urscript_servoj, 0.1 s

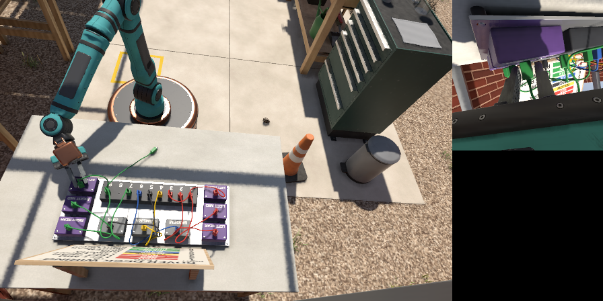R joints 12 4 115 81 45 -106, 795 -2 907, 71 56 -43, -62 79 0, 24. Camera 1151 456 1889, -53 4 -85, -15 98 14
servoj([0.2152, 0.0661, 2.0042, 1.4212, 0.7790, -1.8499])
rq_move(200)

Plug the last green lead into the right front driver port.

servoj([0.2165, 0.0641, 2.0037, 1.4189, 0.7814, -1.8437])
rq_move(184)
